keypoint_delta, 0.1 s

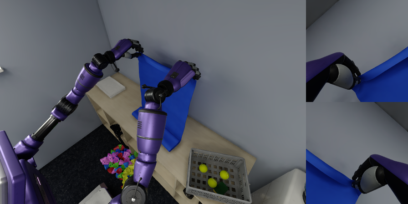R 182 587 777, 54 64 54, 45 -77 46, 3, tips 27 71 218, 38 100 221, 7 101 219, -22 92 213, -48 95 191. L -159 589 1115, 54 65 54, -46 76 -46, 1, tips 27 -83 215, 37 -112 219, 7 -109 220, -22 -106 213, -48 -109 191. Camera 2116, -5 72 69, 100 8 0

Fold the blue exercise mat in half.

R498479499504496503500502499t502528489i498478492m500493497r500500500l500500500 L498479499503494503499501499t503481492i499513496m501508497
